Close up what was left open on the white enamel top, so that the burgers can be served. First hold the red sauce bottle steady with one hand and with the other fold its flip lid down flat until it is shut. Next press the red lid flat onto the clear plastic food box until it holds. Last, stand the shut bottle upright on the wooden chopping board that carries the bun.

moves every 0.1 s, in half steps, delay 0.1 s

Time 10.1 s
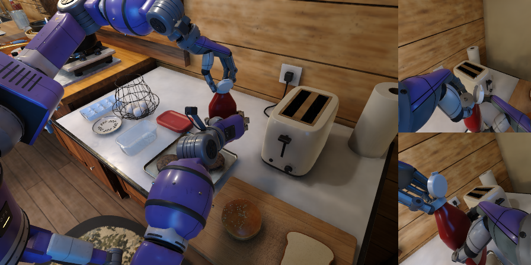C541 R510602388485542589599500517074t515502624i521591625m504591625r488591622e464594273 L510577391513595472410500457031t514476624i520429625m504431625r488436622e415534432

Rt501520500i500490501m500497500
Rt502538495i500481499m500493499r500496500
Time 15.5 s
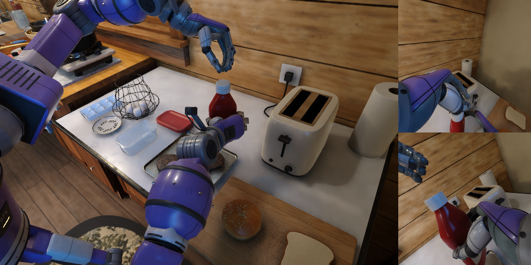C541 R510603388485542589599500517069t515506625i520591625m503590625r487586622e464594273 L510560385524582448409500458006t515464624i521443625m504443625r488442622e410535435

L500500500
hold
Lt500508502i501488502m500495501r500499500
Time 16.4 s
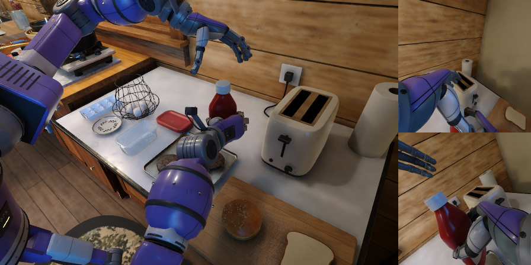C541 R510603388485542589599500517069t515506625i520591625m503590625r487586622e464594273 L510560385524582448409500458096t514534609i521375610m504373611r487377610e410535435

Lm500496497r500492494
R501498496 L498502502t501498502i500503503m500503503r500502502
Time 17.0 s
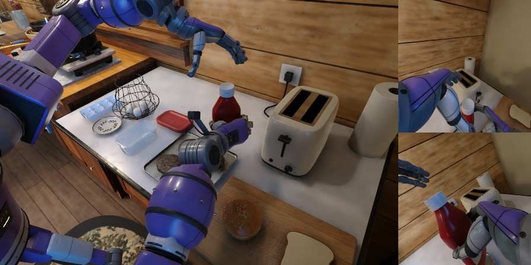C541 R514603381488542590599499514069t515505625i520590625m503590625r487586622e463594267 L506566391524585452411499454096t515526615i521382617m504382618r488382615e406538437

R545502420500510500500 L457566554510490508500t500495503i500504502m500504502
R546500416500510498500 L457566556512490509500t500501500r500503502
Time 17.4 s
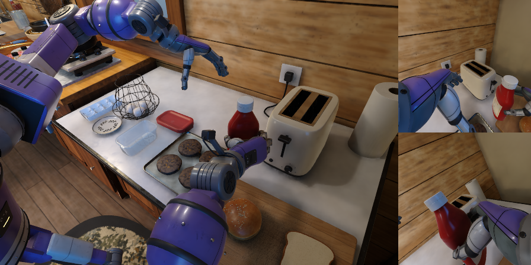C541 R523604365494543590600498507069t515506625i520590625m503590625r487586621e463593258 L498579402522589460415498448096t515522618i521386619m504385620r488385617e399544441

R546502416500512500500 L456568558512490511500t500499500i500497499m500499500
R546502416500512498500 L456568560512490509500t500489504i500503501m500502501
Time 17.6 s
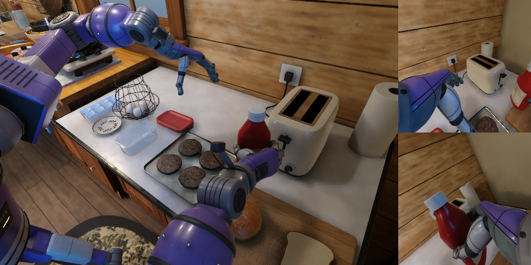C541 R528604356498543590600499503069t515506625i520590625m503590625r487586621e462592252 L493586408520591465417497444096t515520618i521389621m504387621r488385617e395549443

R542502421500510498500e494478456 L456570560514488509500t502500500i500499499m500499499
R536500430500508500500e496476464 L456568558514488511500t500503499
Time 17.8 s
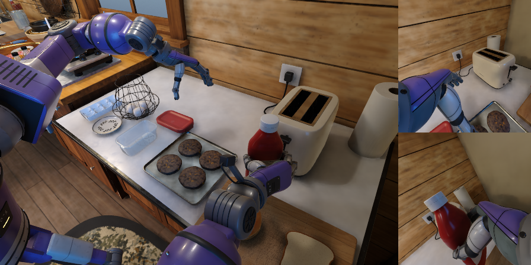C541 R534605345503542591600498498069t515506625i520590625m503590625r487586621e460590245 L487596417518594472420497440096t515514621i521390621m504388622r488385617e388558446

R525500452500506500500e495486478 L456566558512488511500
R517498469e497492487 L456570560512488509500m500499500
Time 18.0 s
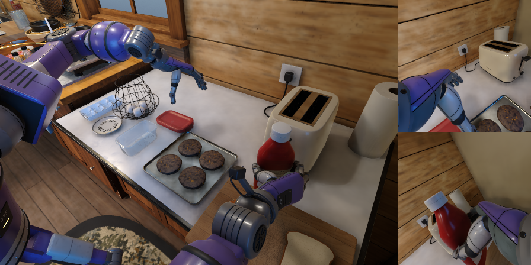C541 R538605339505542590600498495069t515506625i520590625m503590625r487586621e459588242 L482603424516596477423497436096t515520619i521387619m504386620r488385617e384563446

R507498487t503547489e499496494 L456568558512490509500
Re500498498 L456568558512490511500
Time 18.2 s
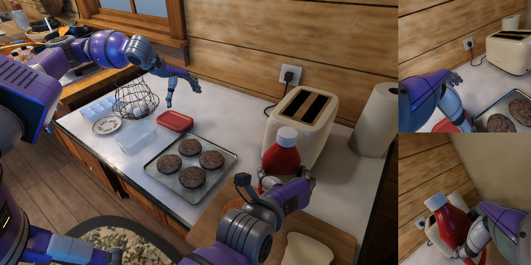C541 R538605337505543590600498495069t515506625i520590625m503590625r487586621e459588241 L477611430513597482426498433096t515521618i521386619m504385621r488385617e380569446

L458566558512488509500
L456568558512488509500e466528495
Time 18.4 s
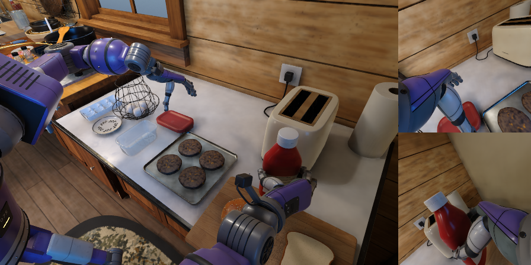C541 R539605337505542590600498495069t514506625i520590625m503590625r487586621e459588241 L472619437510599487429498429096t515521618i521386619m504385621r488385617e376573446

R498498500 L459564554510490508500
L462560549510490508500
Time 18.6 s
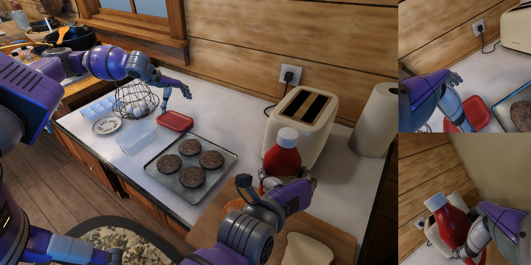C541 R538605337505543590600498495069t514506625i520590625m503590625r487586621e459588241 L468626443508599491432499427096t515521618i521386619m504385621r488385617e372576445

L474542535509492506500
L485524521505496503500
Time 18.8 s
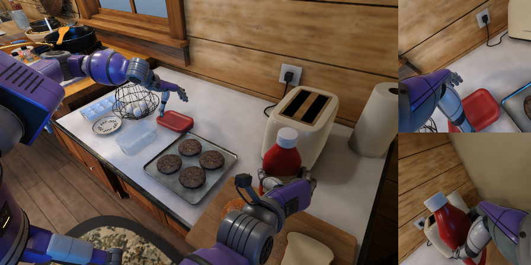C541 R538605337505543590600498495069t514506625i520590625m503590625r487586621e459588241 L465631448505600495434500424096t515521618i521386619m504385621r488385617e371577445

L492512510
L495506505
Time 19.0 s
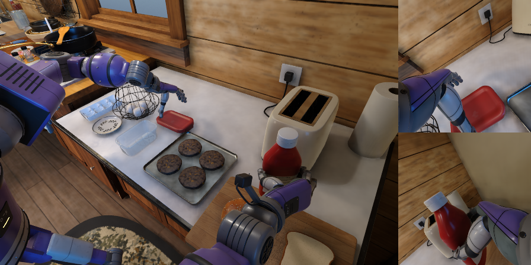C541 R538605337505543590600498495069t514506625i520590625m503590625r487586621e459588241 L464633449505600496435500424096t515521618i521386619m504385621r488385617e370578444

hold
L498502500500498500500
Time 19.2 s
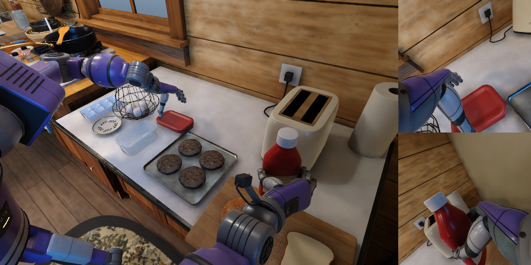C541 R538605337505543590600498495069t514506625i520590625m503590625r487586621e459588241 L463633450505600496435500424096t515521618i521386619m504385621r488385617e370578444

hold
L500498500
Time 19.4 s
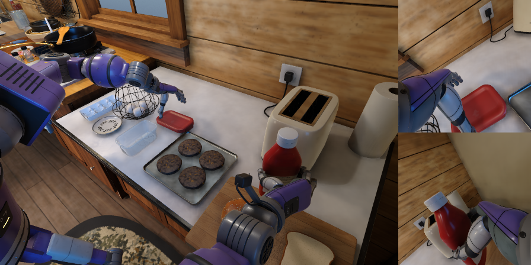C541 R538605337505543590600498495069t514506625i520590625m503590625r487586621e459588241 L463633449505600496435500424096t515521618i521386619m504385621r488385617e370578444

hold
hold
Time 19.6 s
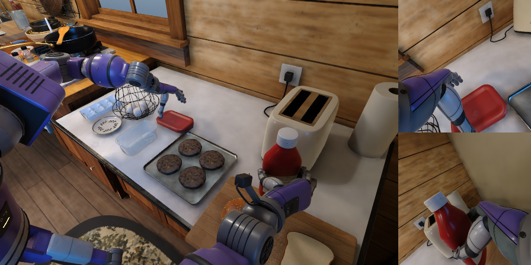C541 R538605337505543590600498495069t514506625i520590625m503590625r487586621e459588241 L463633450505600496435500424096t515521618i521386619m504385621r488385617e370578444

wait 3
R498494500
hold
hold
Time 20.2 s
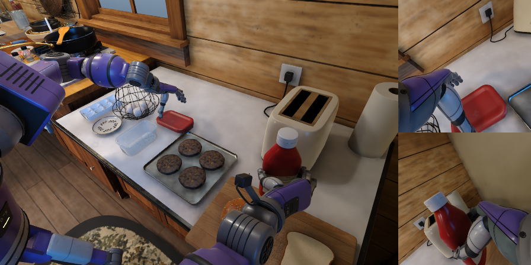C541 R538605337505543590600498495069t514506625i520590625m503590625r487586621e459588241 L463633450505600496435500424096t515521618i521386619m504385621r488385617e370578444

hold
L498520500
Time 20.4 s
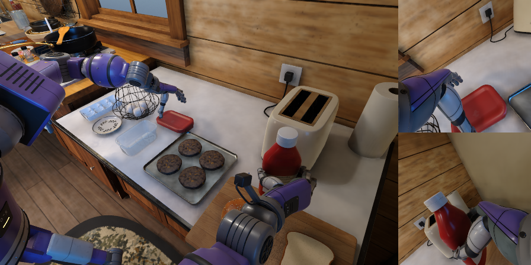C541 R538605337505543590600498495069t514506625i520590625m503590625r487586621e459588241 L463633450505600496435500424096t515521618i521386619m504385621r488385617e370578444

L498540502
L499550504502500500500
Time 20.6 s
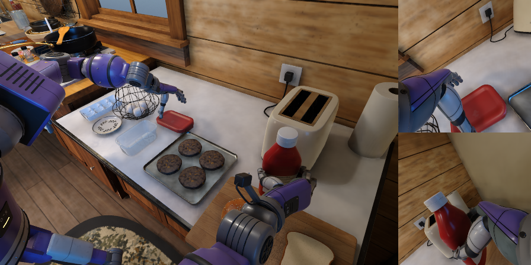C541 R538605337505543590600498495069t514506625i520590625m503590625r487586621e459588241 L463636449505600496435500424096t515521618i521386619m504385621r488385617e370578444

L500550502
L498546502
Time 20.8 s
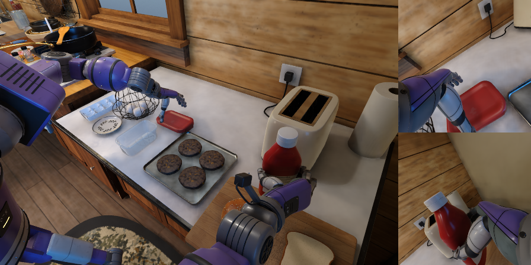C541 R538605337505543590600498495069t514506625i520590625m503590625r487586621e459588241 L463642450504600496435500424096t515521618i521386619m504385621r488385617e372576445

L498538502500500500500
L498522500
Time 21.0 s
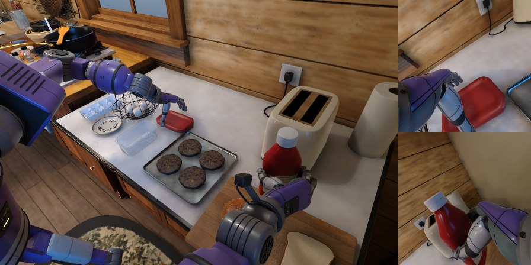C541 R538605337505543590600498495069t514506625i520590625m503590625r487586621e459588241 L463647450504600497435500424096t515521618i521386619m504385621r488385617e374575445

hold
hold
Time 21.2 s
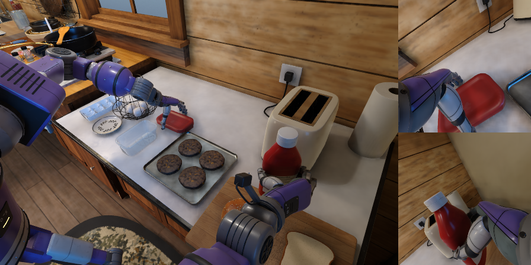C541 R538605337505543590600498495069t514506625i520590625m503590625r487586621e459588241 L463648450504600497435500424096t515521618i521386619m504385621r488385617e374575445

Lt500496502i500501501m500503502r500502502
Lt500491505i500506505m500509505r500508505
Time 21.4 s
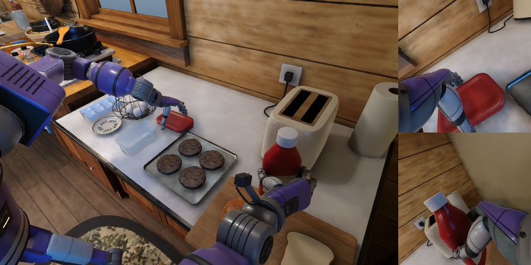C541 R538605337505543590600498495069t514506625i520590625m503590625r487586621e459588241 L463648450504600497435500424096t515520619i521386619m504386621r488385617e374575445

Lt500488506i500510506m500512504r500512504
Lt500488504i500512505m500513502r500514503
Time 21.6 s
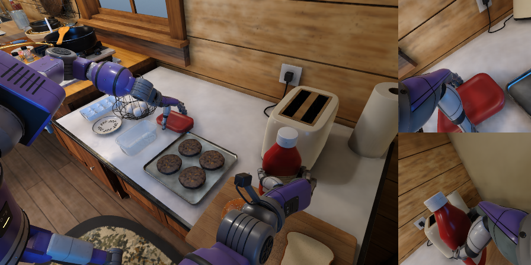C541 R538605337505543590600498495069t514506625i520590625m503590625r487586621e459588241 L463648450504600497435500424096t515516622i521389622m504391624r488390620e374575445

Lt500488502i500512503m500511501r500511501
Lt500498501i500499500m500501501r500504500
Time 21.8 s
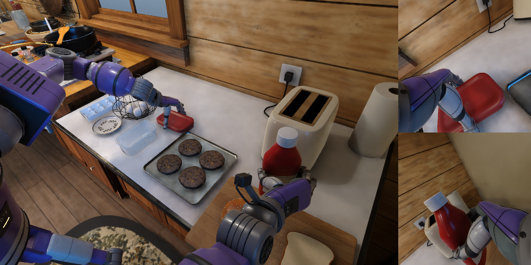C541 R538605337505543590600498495069t514506625i520590625m503590625r487586621e459588241 L463648450504600497435500424096t515510623i521398625m504399625r488399621e374575445

Lt500481504i500504502m500503501
Lt501462503i499514503m500509500r500504501
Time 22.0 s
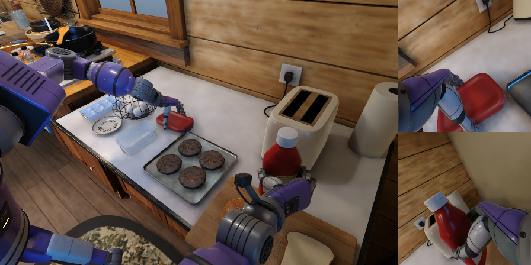C541 R538605337505543590600498495069t514506625i520590625m503590625r487586621e459588241 L463648450504600497435500424096t515509624i521395624m504398626r488399621e374575445

Lt501448500i499526504m500515500r500508501
Li499526504
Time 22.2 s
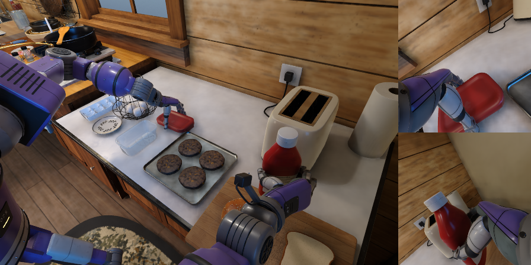C541 R538605337505543590600498495069t514506625i520590625m503590625r487586621e459588241 L463648450504600497435500424095t516507625i521396625m504398625r487398621e374575445

Lt501450497i499528504m500518499
L500502502
Lr501509502
L500498500
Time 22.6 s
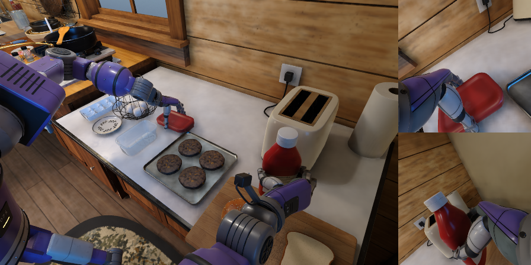C541 R538605337505543590600498495069t514506625i520590625m503590625r487586621e459588241 L463648450504600496435500424093t516506625i520397625m503399625r487399621e374575445

L500476500
L500452500t499450497i500528504m501518500r501508501
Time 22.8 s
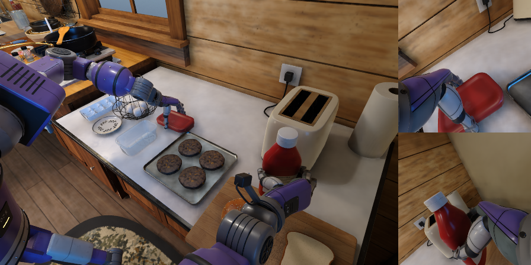C541 R538605337505543590600498495069t514506625i520590625m503590625r487586621e459588241 L463647450504600496435500424093t516506625i520397625m503399625r487399622e373576445

L498432498e482508496
L500422492500502500500
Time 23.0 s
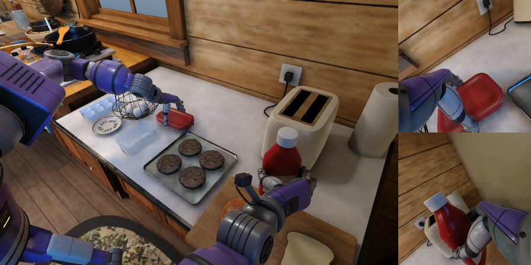C541 R538605337505543590600498495069t514506625i520590625m503590625r487586621e459588241 L463641450505600496435500424093t516506625i521397625m504399625r487399622e371577445

L502432482500508502500
L504448472502516502500
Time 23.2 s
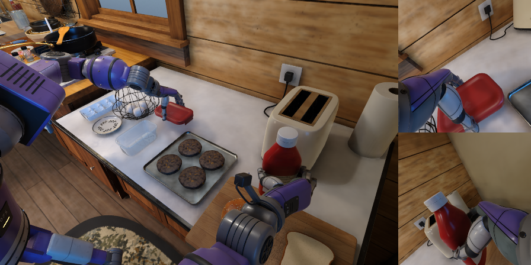C541 R538605337505542590600498495069t514506625i520590625m503590625r487586621e459587241 L463633449504600496434500425093t515506624i521397625m504398625r488399621e370578444

L504470466503526503500
L504482464503532503500
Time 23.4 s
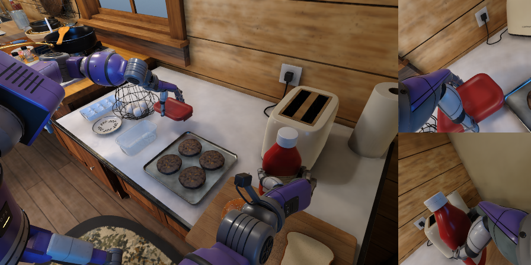C541 R538605337505543590600498495069t514506625i520590625m503590625r487586621e459587241 L464629446504600497431500428093t515506624i521397625m504398625r488399621e370578444

L504490462501534504500
L504496456501536504500t498450498i500527504
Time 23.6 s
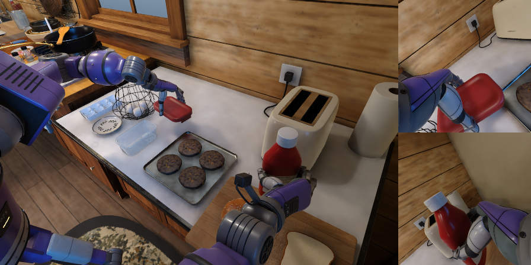C541 R538605337505543590600498495069t514506625i520590625m503590625r487586621e459588241 L464626441502600498420500440093t515506624i521397625m504398625r488399621e369578444

L504498454503536503500
L502500453503534503500
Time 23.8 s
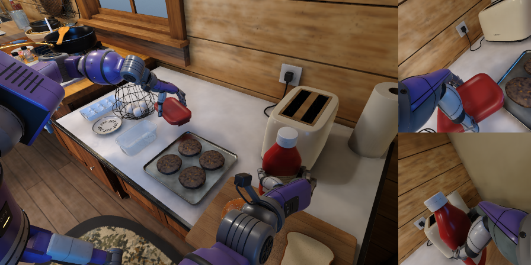C541 R538605337505543590600498495069t514506625i520590625m503590625r487586621e459588241 L465626436500600499413499451093t514506624i521397625m504398625r488398621e370578444

L499500457501534504500
L495500460501534504500
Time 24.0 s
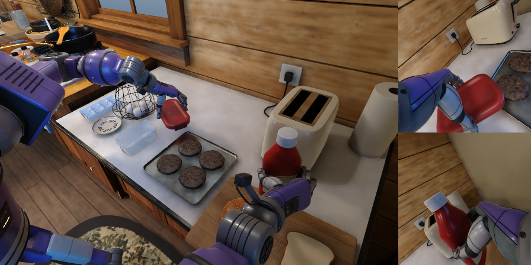C541 R538605337505543590600498495069t514506625i520590625m503590625r487586621e459588241 L465626431498600501407499463094t513507624i522397625m504399625r488398621e370577444

L490500461502536502500t502450498i499526504
L488500462502536502500
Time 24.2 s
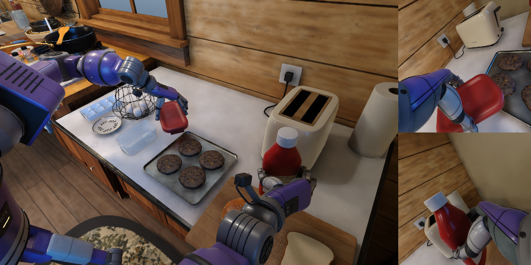C541 R538605337505543590600498495069t514506625i520590625m503590625r487586621e459588241 L464626427497600502403497476094t513507624i522397625m504399625r488398621e369578444

L483500467502534502500
L478500468503536505500e488504497
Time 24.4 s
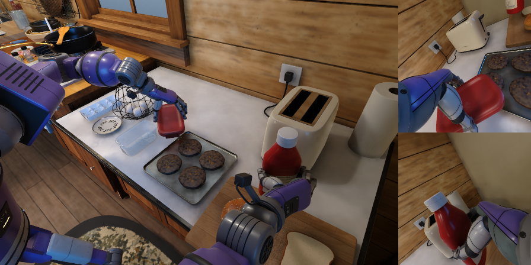C541 R538605337505543590600498495069t514506625i520590625m503590625r487586621e459588241 L462626423496600503401497490094t513507624i522397625m504399625r488398621e368579444

Rt505547489m502485499r500493500 L474500472503536505500e484502496
L469500475501534504500t503450498e481508494
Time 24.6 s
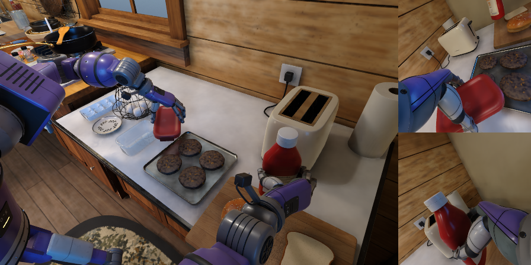C541 R538605337505543590600498495069t514506625i520590625m503590625r487586621e459587241 L460626420495600505400495504094t513507624i522397625m504399625r488398621e367579443

L466498478502534502500e473512492
L461498481503536503500e472516490
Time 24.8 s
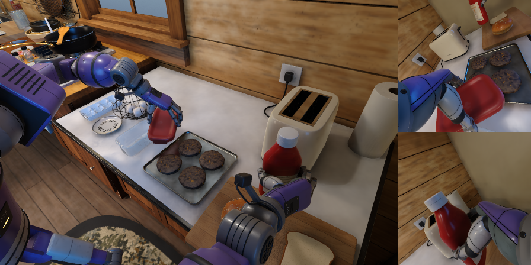C541 R538605337505543590600498495069t515506625i520590625m504590626r487586622e459588241 L456626417495600506402494516094t514507624i522397625m504399625r488398621e364580443

L457500482503536505500
L456500484501534504500
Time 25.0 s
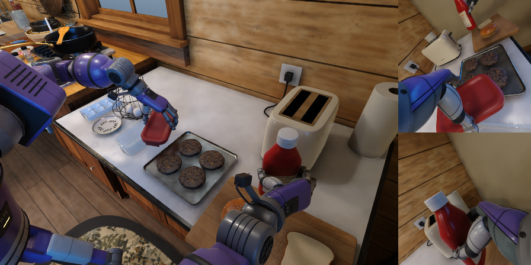C541 R538605337505542590600498495069t515506625i520590625m504590626r487586622e459587241 L452626415495599509405492530094t514507624i522397625m504399625r488399621e360582441

L456500486503534505500
L454500484503536505500
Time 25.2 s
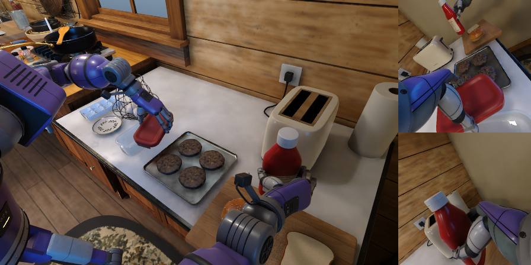C541 R538605337505543590600498495069t515506625i520590625m504590626r487586622e459588241 L447626414495599510410491542094t514507624i522397625m504399625r488399621e357584440

L458500485501532504500
L464500488501528504500
